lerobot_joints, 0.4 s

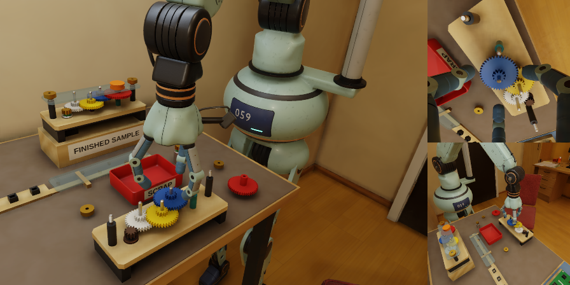R joints -11 41 89 -2 44 -8, 540 109 109, 0 -1 -100, 93 36 -1, 68, tips 0 -42 146, 36 21 146, -36 21 146. Torso joints 305. Base. Camera 902 434 452, -73 -49 -48, -60 80 10
{"j1.pos": -11.4, "j2.pos": 41.1, "j3.pos": 89.2, "j4.pos": -2.2, "j5.pos": 44.4, "j6.pos": -7.9, "grip.pos": 48, "thumb_x.pos": 0.0, "thumb_y.pos": -42.3, "thumb_z.pos": 146.2, "index_x.pos": 36.1, "index_y.pos": 20.9, "index_z.pos": 146.2, "middle_x.pos": -36.1, "middle_y.pos": 20.9, "middle_z.pos": 146.2, "t1.pos": 304.5, "forward.pos": 0.0, "left.pos": 0.0, "turn_left.pos": 0.0}

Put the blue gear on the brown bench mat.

{"j1.pos": -11.4, "j2.pos": 44.5, "j3.pos": 89.1, "j4.pos": -2.3, "j5.pos": 41.1, "j6.pos": -7.7, "grip.pos": 48, "thumb_x.pos": 0.0, "thumb_y.pos": -42.2, "thumb_z.pos": 147.2, "index_x.pos": 36.4, "index_y.pos": 21.3, "index_z.pos": 147.1, "middle_x.pos": -35.9, "middle_y.pos": 21.3, "middle_z.pos": 146.7, "t1.pos": 304.5, "forward.pos": 0.0, "left.pos": 0.1, "turn_left.pos": 0.0}
